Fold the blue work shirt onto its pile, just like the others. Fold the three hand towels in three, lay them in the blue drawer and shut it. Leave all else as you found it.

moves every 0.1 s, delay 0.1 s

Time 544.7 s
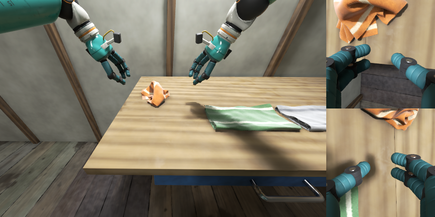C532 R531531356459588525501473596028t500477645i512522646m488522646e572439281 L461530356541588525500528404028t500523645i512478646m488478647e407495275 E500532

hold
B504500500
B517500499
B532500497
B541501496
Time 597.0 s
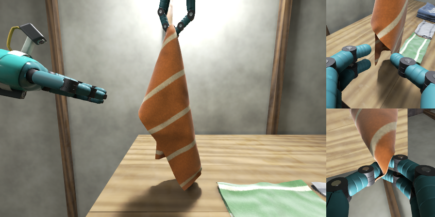C506 R508453332491594533403485517000t500496643i512506645m488506646e566421266 L463499310580531551553500415026t500522645i512479647m488479647e362473230 E500506

Re501518513
R500503501e500520514
Re499519513
Re497519512
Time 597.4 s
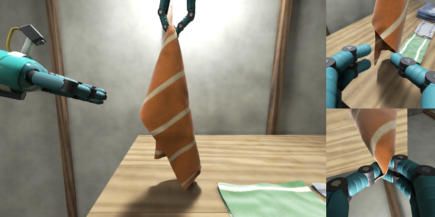C506 R508453332491594533403485517000t500496643i512506645m488506646e567429271 L463499310580531551553500415026t500522645i512479647m488479647e362474229 E500506

Re495520512
Re494518510
Re492519510
Re492519510
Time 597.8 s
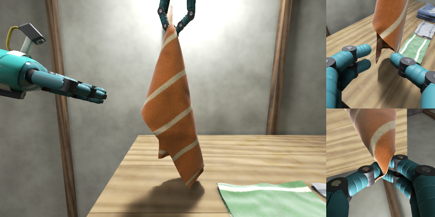C506 R508453332491594533403485517000t500496643i512506645m488506646e565438276 L463499310580531551553500415026t500522645i512479647m488479647e362474229 E500506

R500500500503499499500
R500501500506498499500
R500498500510497499500e514499497
R500500500512495499500e519497495
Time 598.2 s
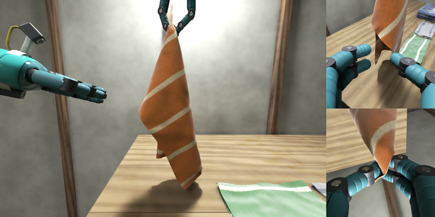C506 R508453333491592539402485514000t500496643i512506645m488506646e565443279 L463499310580531551553500415026t500522645i512479647m488479647e362474229 E500506

R500500500513494498500e520498496
R500502500513495498500
R499502501513495499500
R499499500514494499500
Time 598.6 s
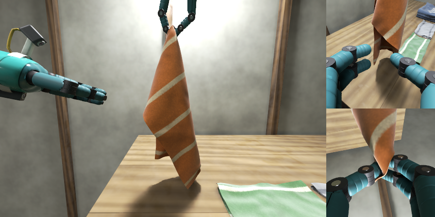C506 R508454333490582556401486503000t500496643i512506645m488506646e573443278 L463499310580531551553500415026t500522645i512479647m488479647e362474229 E500506

R500500500514494498500
R501500500513494498500
R500501501513494498500e513511500
R500501502514495499500e512512500
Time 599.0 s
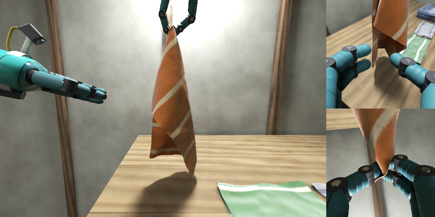C506 R508453334486569571401489491000t500496643i512506645m488506646e580445277 L463499310580531551553500415026t500522645i512479647m488479647e362474229 E500506

R500500501514495499500e513510499
R500500500513495498500
R500501501513494498500
R500501502514494499500
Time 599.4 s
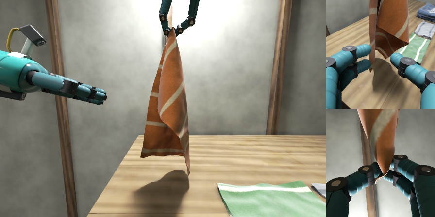C506 R507453334482554582402494482000t500496643i512506645m488506646e585450277 L463499310580531551553500415026t500522645i512479647m488479647e362474229 E500506

R500501501512495499500
R500501500508497499500
R500500500504499499500
hold
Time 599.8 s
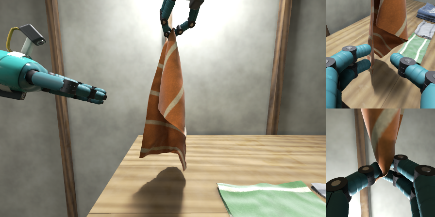C506 R507453335477541588403500475000t500496643i512506645m488506646e590454276 L463499310580531551553500415026t500522645i512479647m488479647e362474229 E500506

R500500501500500500500
hold
R500500500
hold
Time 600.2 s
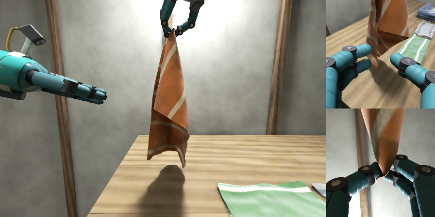C506 R507453335477541588403500475000t500496643i512506645m488506646e591454276 L463499310580531551553500415026t500522645i512479647m488479647e362474229 E500506

hold
hold
hold
hold
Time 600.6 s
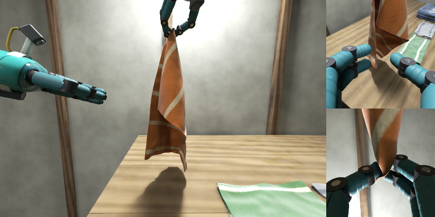C506 R507453335477541588403500475000t500496643i512506645m488506646e591454276 L463499310580531551553500415026t500522645i512479647m488479647e362474229 E500506

hold
hold
hold
hold
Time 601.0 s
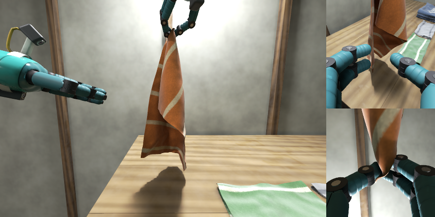C506 R507453335477541588403500475000t500496643i512506645m488506646e591454276 L463499310580531551553500415026t500522645i512479647m488479647e362474229 E500506

hold
hold
hold
hold
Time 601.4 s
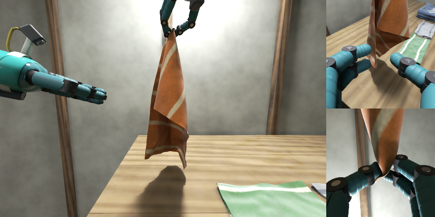C506 R507453335477541588403500475000t500496643i512506645m488506646e591454276 L463499310580531551553500415026t500522645i512479647m488479647e362474229 E500506

hold
hold
hold
hold
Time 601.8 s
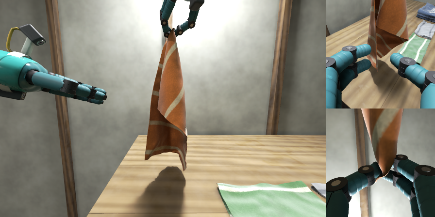C506 R507453335477541588403500475000t500496643i512506645m488506646e591454276 L463499310580531551553500415026t500522645i512479647m488479647e362474229 E500506

hold
hold
hold
hold
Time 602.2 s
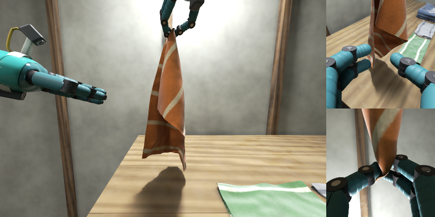C506 R507453335477541588403500475000t500496643i512506645m488506646e591454276 L463499310580531551553500415026t500522645i512479647m488479647e362474229 E500506

hold
hold
hold
hold
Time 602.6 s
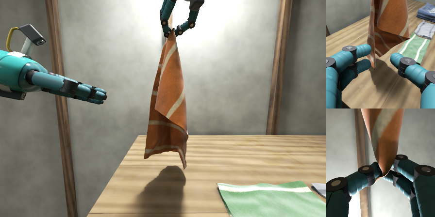C506 R507453335477541588403500475000t500496643i512506645m488506646e591454276 L463499310580531551553500415026t500522645i512479647m488479647e362474229 E500506

hold
hold
hold
hold
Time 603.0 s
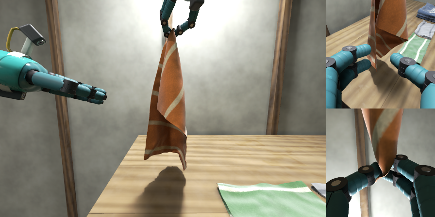C506 R507453335477541588403500475000t500496643i512506645m488506646e591454276 L463499310580531551553500415026t500522645i512479647m488479647e362474229 E500506

hold
hold
hold
hold
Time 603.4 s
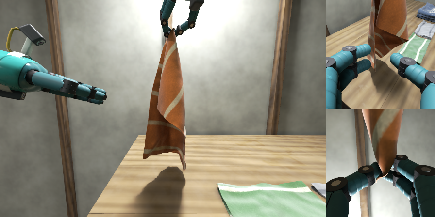C506 R507453335477541588403500475000t500496643i512506645m488506646e591454276 L463499310580531551553500415026t500522645i512479647m488479647e362474229 E500506

hold
hold
hold
hold
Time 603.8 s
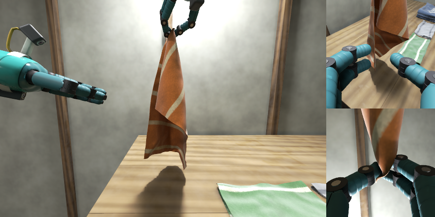C506 R507453335477541588403500475000t500496643i512506645m488506646e591454276 L463499310580531551553500415026t500522645i512479647m488479647e362474229 E500506

hold
hold
hold
hold
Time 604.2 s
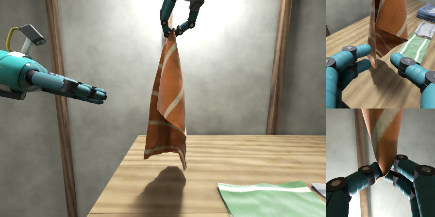C506 R507453335477541588403500475000t500496643i512506645m488506646e591454276 L463499310580531551553500415026t500522645i512479647m488479647e362474229 E500506

hold
hold
Re503489495
Re506478490
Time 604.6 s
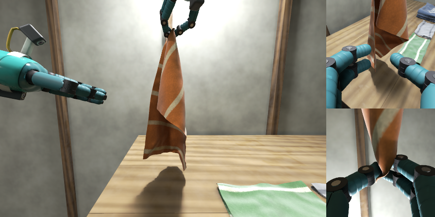C506 R507453335477541588403500475000t500496643i512506645m488506646e591454276 L463499310580531551553500415026t500522645i512479647m488479647e362474229 E500506

Re506474487
Re504475487
Re503475486
Re502476486
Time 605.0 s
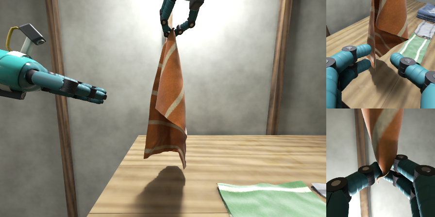C506 R507453335477541589403500475000t500496643i512506645m488506646e593444271 L463499310580531551553500415026t500522645i512479647m488479647e362474229 E500506

Re501476486
Re500478487
R500500502497498502500
R500499506494495504500e505498495
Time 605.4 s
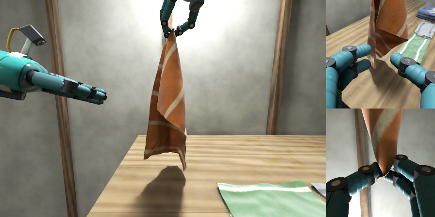C506 R507453335477541588403499475000t500496643i512506645m488506646e593434265 L463499310580531551553500415026t500522645i512479647m488479647e362474229 E500506

R500501510490493506500
R500500511488492508500
R500501511488492510500
R500500510489492512500
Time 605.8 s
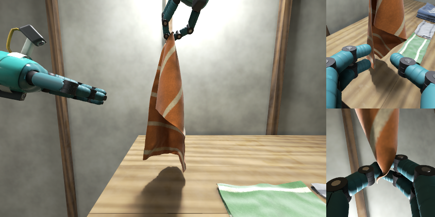C506 R507454339463551578407485466000t500496643i512506645m488506646e595435264 L463500310580531551553500415026t500522645i512479647m488479647e362474229 E500506

R500501509490492513500
R500501508491493514500
R501501507492494515500
R501501507492494515500
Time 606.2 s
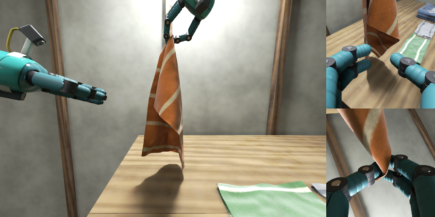C506 R506454343445552565417461460000t500496643i512506645m488506646e599441265 L463499310580531551553500415026t500522645i512479647m488479647e362474229 E500506

R501502507493495515500
R500502507494496516500
R500502506494496517500
R500501505494497517500
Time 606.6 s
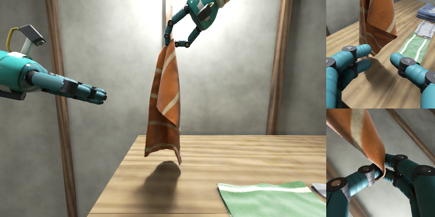C506 R506455345429543556432439460000t500496643i512506645m488506646e603450267 L463499310580531551553500415026t500522645i512479647m488479647e362474229 E500506

R500502504494498517500
R500502504495498517500
R500502504495499518500e507517500
R500501504494500518500
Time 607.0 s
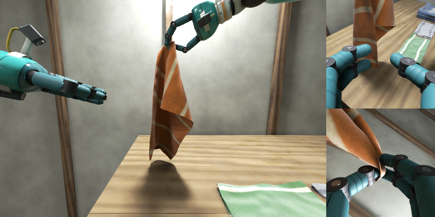C506 R506455347419530550449422464000t500496643i512506645m488506646e605460268 L463499310580531551553500415026t500522645i512479647m488479647e362474229 E500506

R500501503494501517500
R500502502495501517500
R500502501494502517500
R500502501493503517500
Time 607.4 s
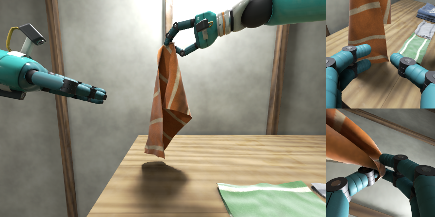C506 R506455348414509550474407473000t500496643i512506645m488506646e608467268 L463499310580531551553500415026t500522645i512479647m488479647e362474229 E500506

R500500500494504516500
R499501500493505516500
R498501499492506515500
R498501498491507514500
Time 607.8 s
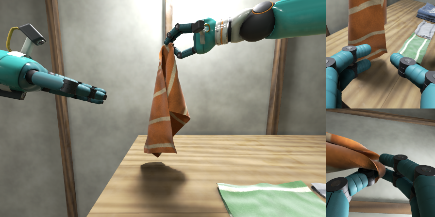C506 R506455349417494556497401484000t500496643i512506645m488506646e609470267 L463499310580531551553500415026t500522645i512479647m488479647e362474229 E500506

R499500497491509512500
R500500497490510511500
R501499496489511509500
R500500495488512506500
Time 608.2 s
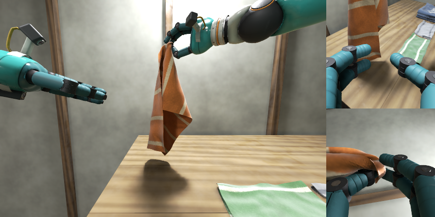C506 R505455348427488567514401498000t500496643i512506645m488506646e608453264 L463499310580531551553500415026t500522645i512479647m488479647e362474229 E500506

R499498494488513502500
R499499492487513500500
R499499491487513497500
R500499490488513495500
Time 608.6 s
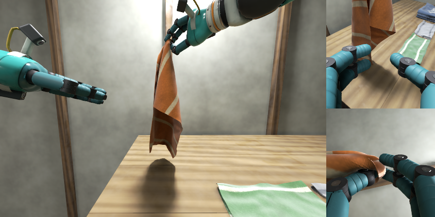C506 R506455345442500581518403513000t500496643i512506645m488506646e602437260 L463499310580531551553500415026t500522645i512479647m488479647e362474229 E500506

R500498490489513493500
R500499490488513491500
R499497489489512490500
R499497489489511490500e471469480
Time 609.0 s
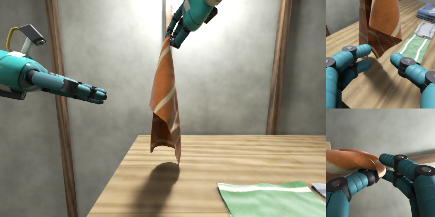C506 R506455341459520589511404526000t500496643i512506645m488506646e591419253 L463499310580531551553500415026t500522645i512479647m488479647e362474229 E500506

R500498490489511490500e475477484
R500498490489510489500e475481486
R500502490488510489500e477487492
R499496489489510490500e481491495
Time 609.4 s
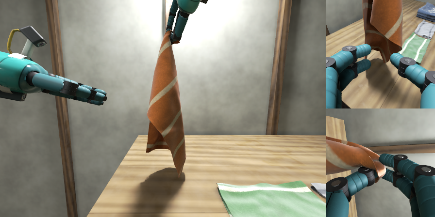C506 R507455336478540589500409541000t500496643i512506645m488506646e580407246 L463500310580532550553499415026t500522645i512479647m488479647e362474229 E500506

R498494490491508492500e485494498
R500504494492506494500e490500505
R500501497496503497500
hold
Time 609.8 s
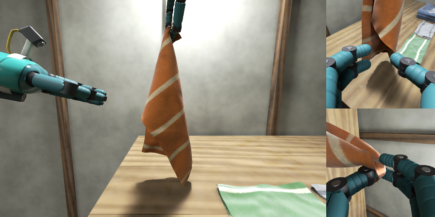C506 R507455332492552585496414552000t500496643i512506645m488506646e573406245 L463500310580531551553500415026t500522645i512479647m488479647e362475229 E500506

hold
hold
hold
hold
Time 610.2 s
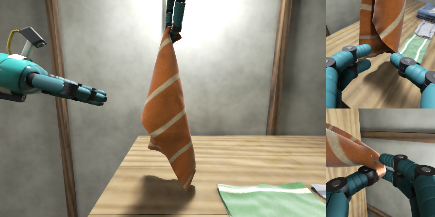C506 R507455332493552585496415552000t500496643i512506645m488506646e573406245 L463500310580531551553500415026t500522645i512479647m488479647e362475229 E500506

hold
hold
hold
hold
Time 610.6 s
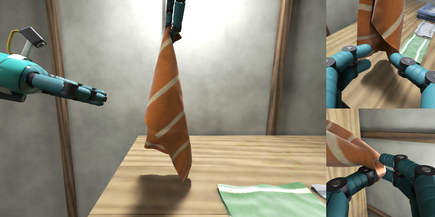C506 R507455332493552585496415552000t500496643i512506645m488506646e573406245 L463500310580531551553500415026t500522645i512479647m488479647e362475229 E500506

hold
hold
hold
hold
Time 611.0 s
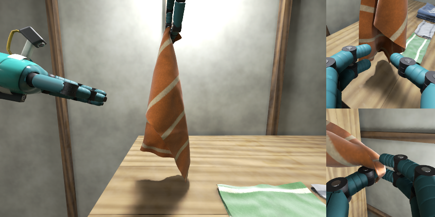C506 R507455332493552585496415552000t500496643i512506645m488506646e573406245 L463500310580531551553500415026t500522645i512479647m488479647e362475229 E500506

hold
hold
hold
hold
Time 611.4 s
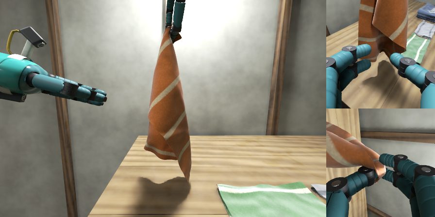C506 R507455332493552585496415552000t500496643i512506645m488506646e573406245 L463500310580531551553500415026t500522645i512479647m488479647e362475229 E500506

hold
hold
hold
hold
